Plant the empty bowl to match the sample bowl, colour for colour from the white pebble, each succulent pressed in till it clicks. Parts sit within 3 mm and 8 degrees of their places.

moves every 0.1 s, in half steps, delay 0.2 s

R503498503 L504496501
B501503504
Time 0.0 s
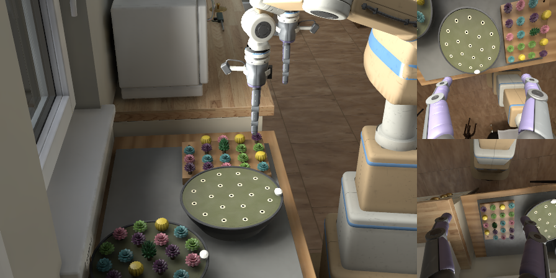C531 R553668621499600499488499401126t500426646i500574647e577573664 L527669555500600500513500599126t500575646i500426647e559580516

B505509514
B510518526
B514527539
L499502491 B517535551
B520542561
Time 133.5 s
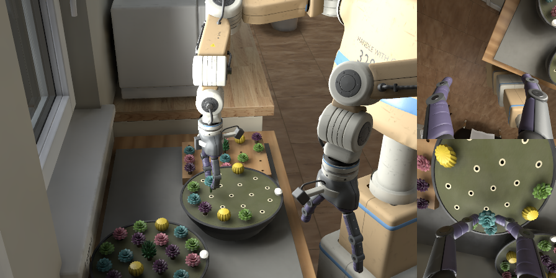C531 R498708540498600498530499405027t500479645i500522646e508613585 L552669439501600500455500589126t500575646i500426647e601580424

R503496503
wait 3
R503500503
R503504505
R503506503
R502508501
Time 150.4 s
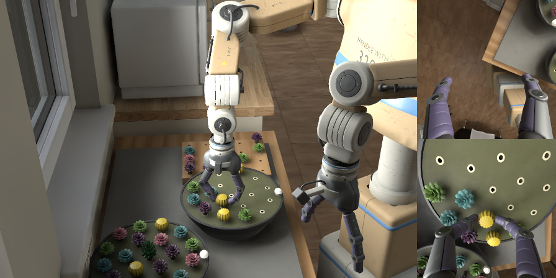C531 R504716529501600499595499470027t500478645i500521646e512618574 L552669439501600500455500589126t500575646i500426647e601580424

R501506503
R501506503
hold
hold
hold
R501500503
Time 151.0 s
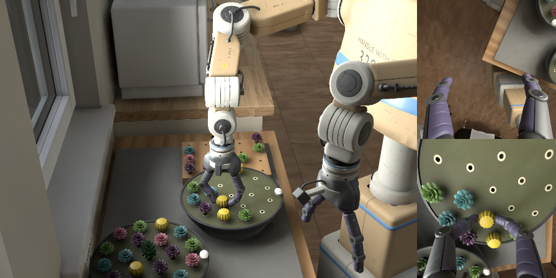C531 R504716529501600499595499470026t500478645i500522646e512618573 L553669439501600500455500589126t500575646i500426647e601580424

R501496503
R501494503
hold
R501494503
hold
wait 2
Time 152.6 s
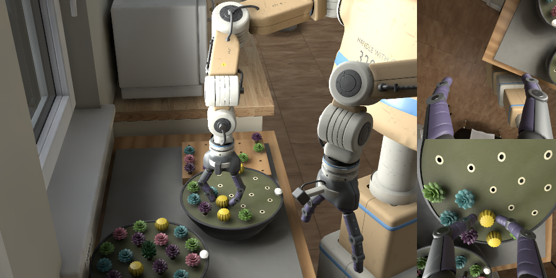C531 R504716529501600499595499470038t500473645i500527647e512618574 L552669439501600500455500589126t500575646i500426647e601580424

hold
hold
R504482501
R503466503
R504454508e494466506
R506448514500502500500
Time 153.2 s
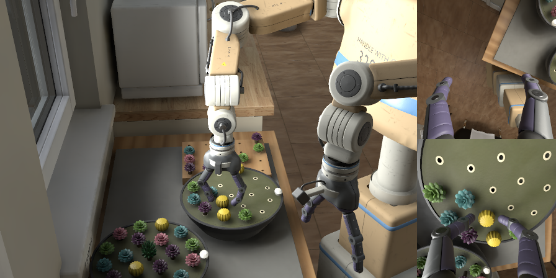C531 R504713529501600499595499470043t500471646i500530647e512616574 L552669439501600500455500589126t500575646i500426647e601580424

R514462540500506500500
R520482567500508500500
R527494586501508498500
R527498591501508498500
R527498591501510498500
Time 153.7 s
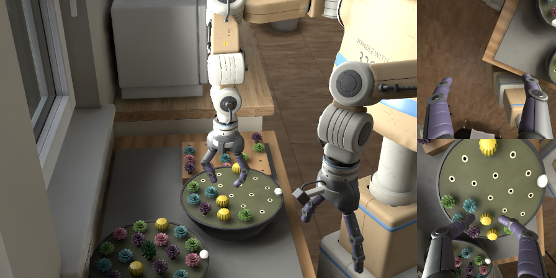C531 R507705540500600498594499466043t500471646i500530647e508610589 L552669439501600500455500589126t500575646i500426647e601580424

R530498590501510498500
R531498588500510500500
R530498590500512500500
R529498591501514498500e517496579
R531496592503514499500
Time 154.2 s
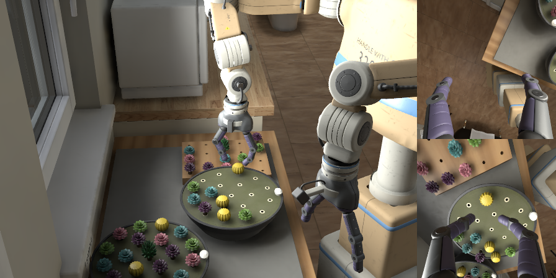C531 R514705564500600497590499457043t500471646i500530647e508610613 L552669439501600500455500589126t500575646i500426647e601580424

R531496588501512498500
R528496589500512500500
R528498589502512501500
R530498590503514499500
R530498590501512498500
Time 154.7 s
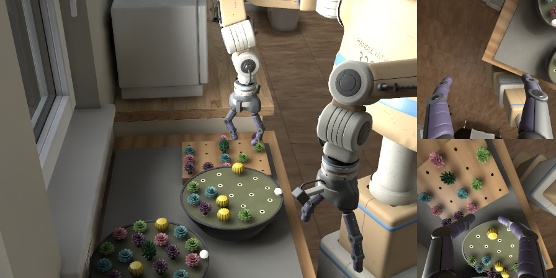C531 R522705589500600497584499446043t500471646i500530647e518610638 L552669439501600500455500589126t500575646i500426647e601580424

R529498587500512500500
R529498587502512501500
R529500587502510501500
R527512580500508500500
R525528571500508500500
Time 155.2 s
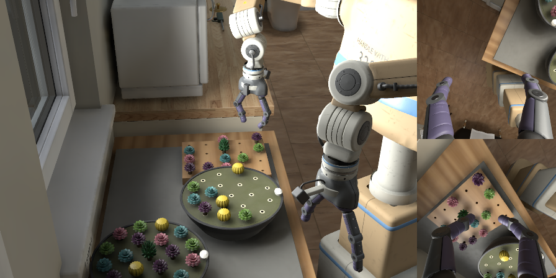C531 R530705614500600498578499437043t500471646i500530647e543612662 L552669440501600500455500589126t500575646i500426647e601580424

R517546545502506501500e524492510
R507558519502504501500e476492490
R503556505e461498483
R504546501
R504532501
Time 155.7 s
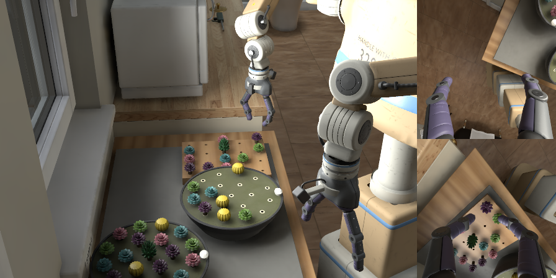C531 R533717627501600498574498433043t500471646i500530647e548611664 L552669439501600500455500589126t500575646i500426647e600580424

R504520501
R503508499
hold
hold
hold
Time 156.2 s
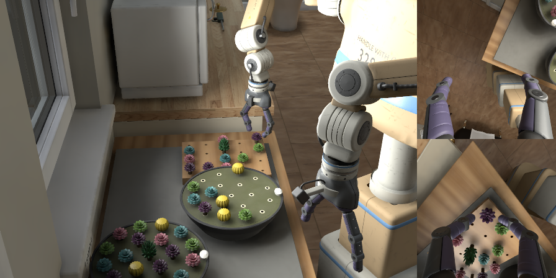C531 R534724628500600498574499433043t500471646i500530647e544612662 L552669440501600500455500589126t500575646i500426647e600580424

hold
hold
R503496497
R504496495
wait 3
R503502499
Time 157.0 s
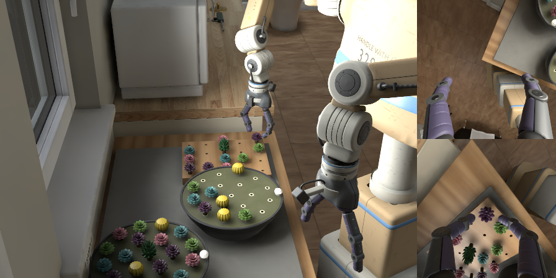C531 R534724627500600498574499433043t500471646i500530647e544612662 L552669439501600500455500589126t500575646i500426647e600580424

R503508499
R503510499
R503510499
R502510501
R504508501
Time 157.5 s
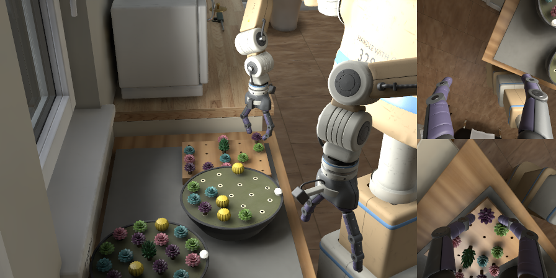C531 R534727627500600498574499433043t500471646i500530647e541613660 L552669439501600500455500589126t500575646i500426647e600580424

hold
R503498499
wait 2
Rt500505500i500495500
hold
Rt500505500i500495500
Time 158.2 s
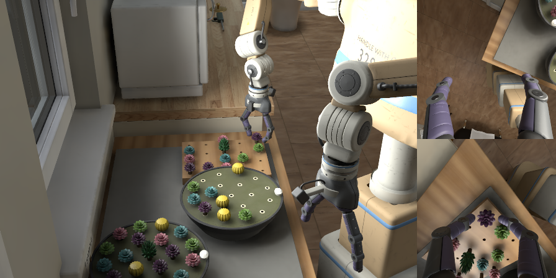C531 R534728627500600498574499433041t500472646i500529647e540614660 L552669439501600500455500589126t500575646i500426647e600580424

Rt500505500i500495500
Rt500505500i500495500
Rt500501500i500498500
Rt500509496i500486495
Rt500519492i500472488
Rt500526488i500463481
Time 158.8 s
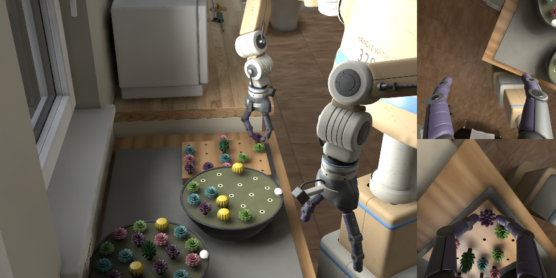C531 R534728627500600498574499433029t500478646i500523647e540614660 L552669439501600500455500589126t500575646i500426647e600580424

Ri500464482
hold
Ri500464482
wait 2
R503486499e519506512
R503472499
R504458499
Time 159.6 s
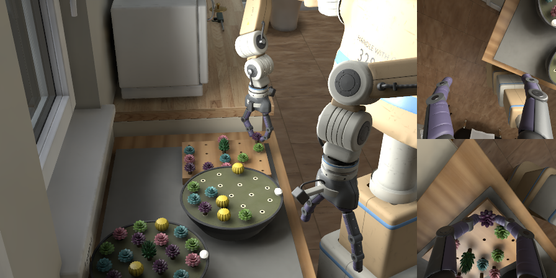C531 R533727627500600498574499433026t500479645i500522646e542614661 L552669439501600500455500589126t500575646i500426647e601580424

R503446499
R501436496e527484515
R501426492e524482512 Le497498501
R499420477
R496420459
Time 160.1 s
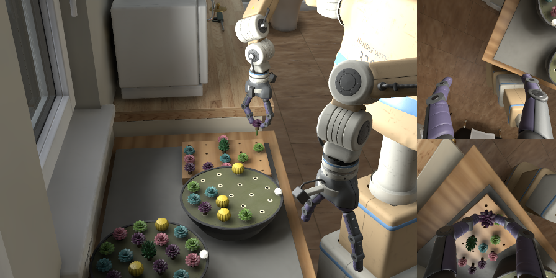C531 R533712626499600497574499433026t500480645i500522646e552611666 L552669439501600500455500589126t500575646i500426647e601580424

R492440441
R490462425501500498500
R494482433499500497500
R498492460e448484464 Le499500502
R499494483500500500500e464466474 Le499502502
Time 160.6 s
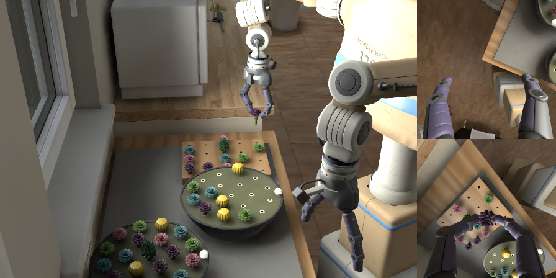C531 R531698610500600497574498433026t500480645i500522646e538611658 L552669439501600500455500589126t500575646i500426647e600580424

R498492487e466458470
R499492485e466460468
R499496483
R498498480500500500500
R500496479
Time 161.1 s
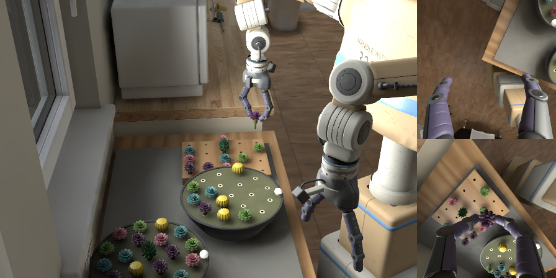C531 R530698606500600498574499433026t500480645i500522646e529603651 L552669439501600500455500589126t500575646i500426647e601580424

R502496480
R498496468e469490460
R490496440e448494426
R488498414e438504404
R488498401e444516400
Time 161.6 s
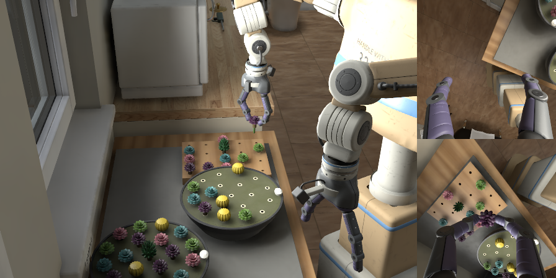C531 R528698596500600498574499432026t500480645i500522646e520600639 L552669440501600500455500589126t500575646i500426647e601580424

R490496402e456514402
R488496406
R486498407
R486496407
R486496405
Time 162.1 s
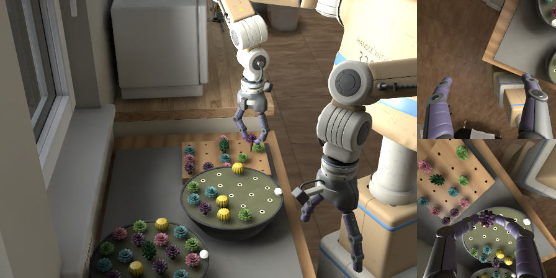C531 R524698570500600498574499432026t500480645i500522646e508602611 L552669439501600500455500589126t500575646i500426647e601580424

R486498405
R486498407
R487496410e510498417
R488498414e513498422
R490502421
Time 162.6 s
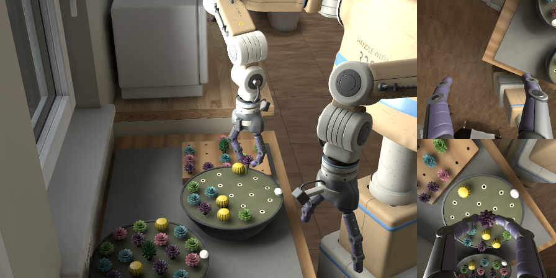C531 R520698544500600499574499432026t500480645i500522646e508602587 L552669439501600500455500589126t500575646i500426647e601580424

R492510439
R497528465
R497534489
R498528499
R501516503
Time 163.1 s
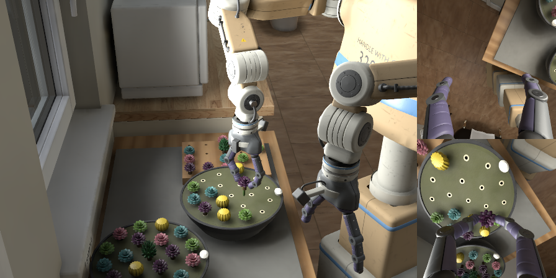C531 R518704529500600498574499432026t500480645i500522646e511606574 L552669439501600500455500589126t500575646i500426647e601580424

R501506503
R501500503
hold
hold
hold
hold
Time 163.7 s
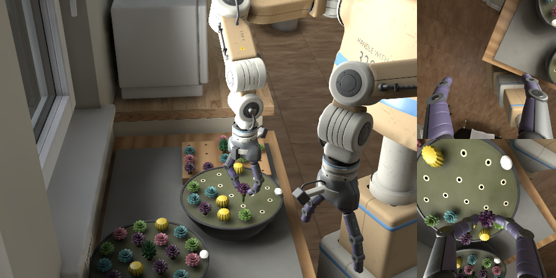C531 R517706529500600498574499432026t500480645i500522646e511608574 L552669439501600500455500589126t500575646i500426647e601580424

hold
R502498507
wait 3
R502498501
R502500501
R501506503
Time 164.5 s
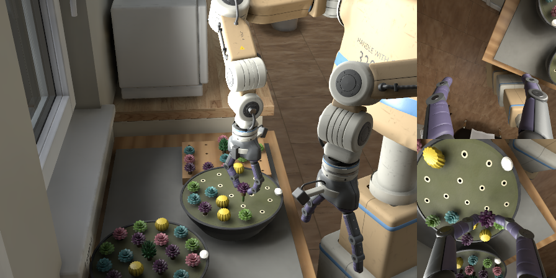C531 R517706530500600498574499432026t500480645i500522646e511608574 L552669439501600500455500589126t500575646i500426647e601580424

R501508503
R503510503
R504512501
R502510501
R502508501
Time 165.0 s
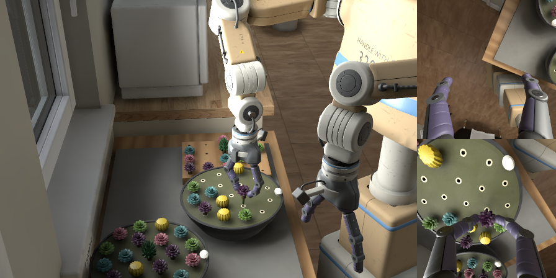C531 R518710530500600498574499432026t500480645i500522646e511610574 L552669439501600500455500589126t500575646i500426647e601580424

hold
R503500503
hold
hold
hold
R501502503
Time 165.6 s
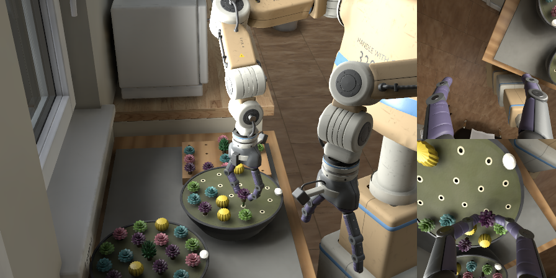C531 R518711530500600498574499432026t500480645i500522646e512611573 L552669439501600500455500589126t500575646i500426647e601580424

R501508503
R501510503
R502510501
R502510501
R501508503
R501506503
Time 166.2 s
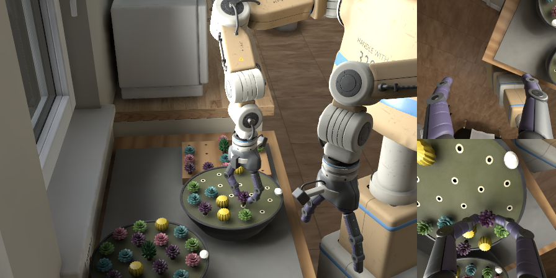C531 R518714530500600498574499433026t500480645i500522646e512614573 L552669439501600500455500589126t500575646i500426647e601580424

R501506503
R504504501
R504504501
hold
hold
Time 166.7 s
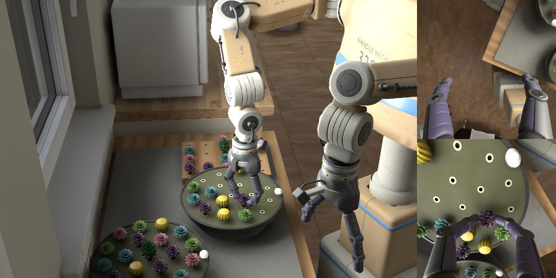C531 R517715530500600498574499432026t500479645i500522645e512614573 L552669439501600500455500589126t500575646i500426647e601580424

hold
R504500501
R504496501
R504494501
R504494501
hold
hold
R504494501
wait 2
Rt500513496i500481493
Rt500499500i500499500
Rt500498500i500502500
Rt500497500i500504500
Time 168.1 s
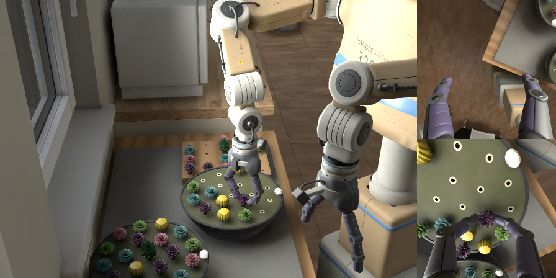C531 R518715530500600498574499432027t500478646i500522646e512614573 L552669439501600500455500589126t500575646i500426647e601580424

R501496503t500495500i500506500
Rt500494500
hold
Rt500498500
Ri500501501
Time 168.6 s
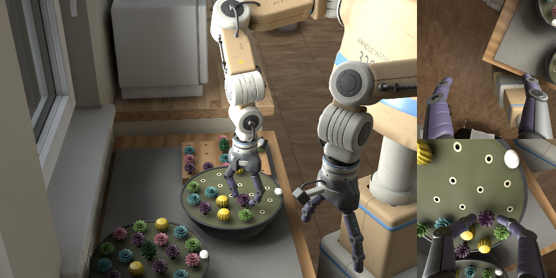C531 R518715530500600498574499433040t500471646i500528646e512614573 L552669439501600500455500589126t500575646i500426647e601580424

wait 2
R503482503
R501464504
R496454513e494466513
R491452527e492462525 Le497502503
R479470552e487476548
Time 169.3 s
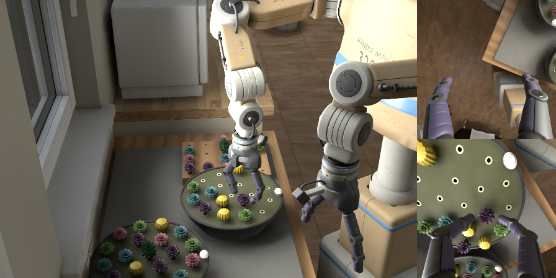C531 R517710530500600498574499432043t500470646i500529647e511609575 L552669439501600500455500589126t500575646i500426647e601580424

R467488576e484486568
R464496587
R462496591
R460496590
R460500590
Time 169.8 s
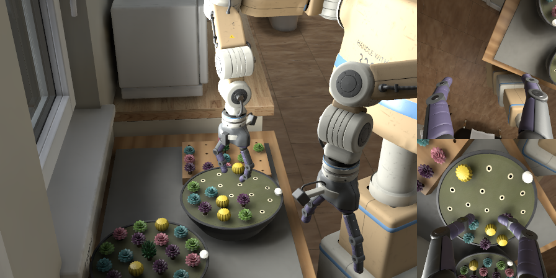C531 R509705548500600497574499432043t500470646i500529647e507605595 L552669439501600500455500589126t500575646i500426647e601580424

R460498592
R460498590
R460498590
R463498589
R462498591
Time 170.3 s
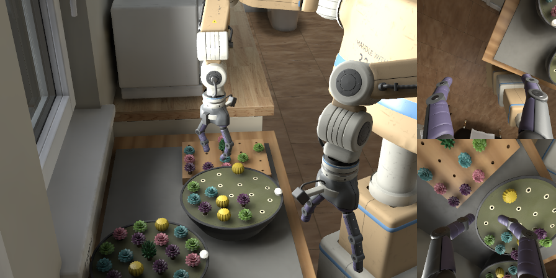C531 R498705573500600497574498433043t500470646i500529647e510604618 L552669439501600500455500589126t500575646i500426647e601580424

R460496590
R463496589e521514551
R464498587e521516545
R466514586e514514528
R470530574
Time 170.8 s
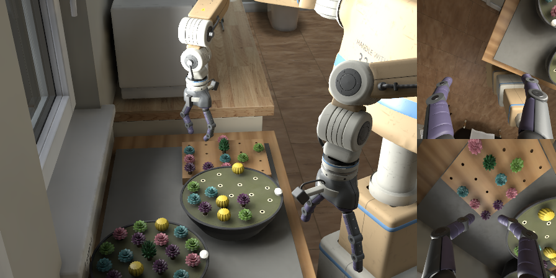C531 R486705598500600497574498433043t500470646i500529647e516606634 L552669439501600500455500589126t500575646i500426647e601580424

R481550546
R493568521
R501566504e493544481
R505552497
R505538497
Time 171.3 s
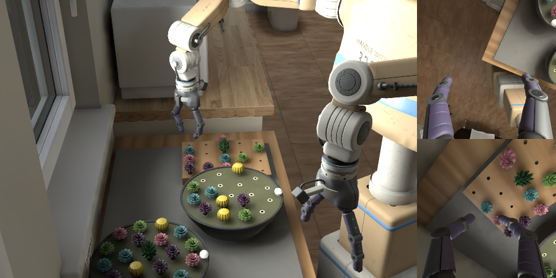C531 R480718612501600498574498433043t500470646i500529647e516615634 L552669439501600500455500589126t500575646i500426647e601580424

R503522499
R503510499
hold
hold
hold
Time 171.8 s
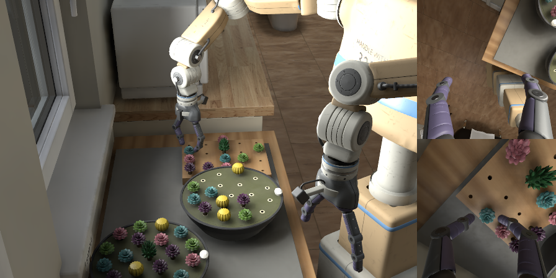C531 R480726612500600498574498432043t500470646i500529647e516619632 L552669439501600500455500589126t500575646i500426647e601580424

hold
hold
R503496497
hold
R503496497
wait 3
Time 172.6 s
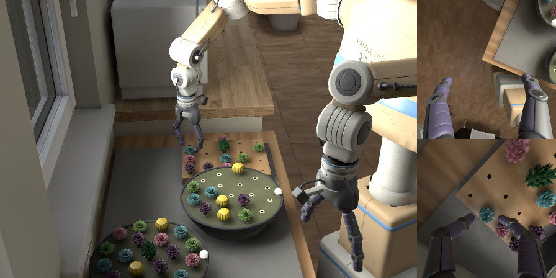C531 R480726611500600498574499432043t500470646i500529647e516619632 L552669439501600500455500589126t500575646i500426647e601580424

R503500499
R502504501
R504508501
R504510499
R504510499
R503506499
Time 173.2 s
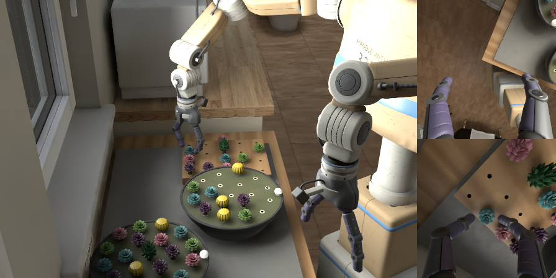C531 R480729611500600498574499433043t500470646i500529647e515620631 L552669439501600500455500589126t500575646i500426647e601580424

hold
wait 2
Rt500505500i500494500
hold
Rt500505500i500494500
Rt500505500i500494500
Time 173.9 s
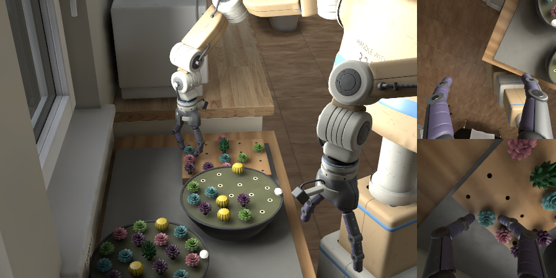C531 R480730611500600498574499432038t500472646i500527647e515621630 L552669439501600500455500589126t500575646i500426647e601580424

Rt500505500i500494500
Rt500501500i500498499
Rt500510497i500484494
Rt500519492i500471486
Rt500526488i500463481
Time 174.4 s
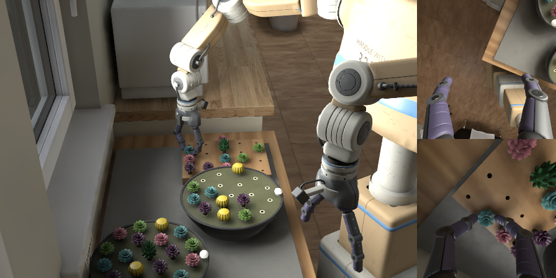C531 R480730611500600498574499432029t500476646i500522647e515621630 L552669439501600500455500589126t500575646i500426647e601580424

hold
Rt500525489
hold
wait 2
R502486501
R502472501
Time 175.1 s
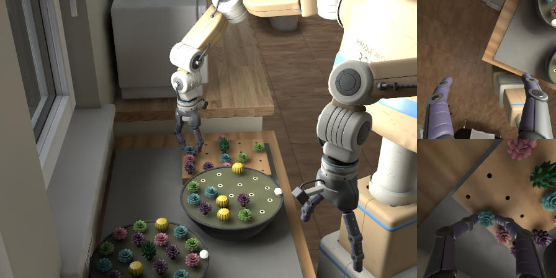C531 R480730611500600498574499432026t500478645i500521646e515621630 L552669439501600500455500589126t500575646i500426647e601580424

R504458499
R504444499
R503428497500502500500
R507420492500504500500
R516418478501508498500
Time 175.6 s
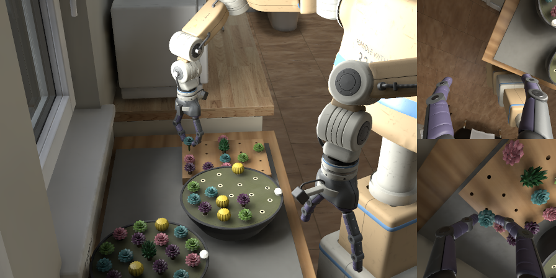C531 R480718611499600498573499432026t500478645i500521646e517614636 L552669440501600500455500589126t500575646i500426647e601580424

R523420461501510498500
R534438441501510498500e492472487
R545462426501512498500e481480473
R550482417501514498500e477490461
R550496417501514498500
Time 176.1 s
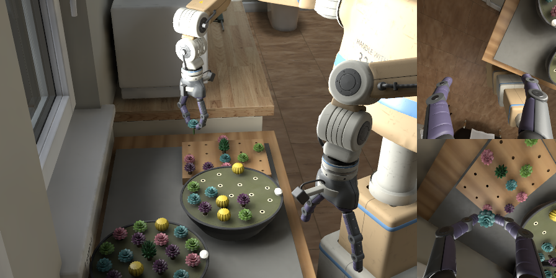C531 R487700599499600498567499426026t500478645i500521646e517607636 L552669439501600500455500589126t500575646i500426647e601580424

R550498415500514500500
R551496413498514499500
R551496413498516499500
R553498414499516497500
R550498415501516498500
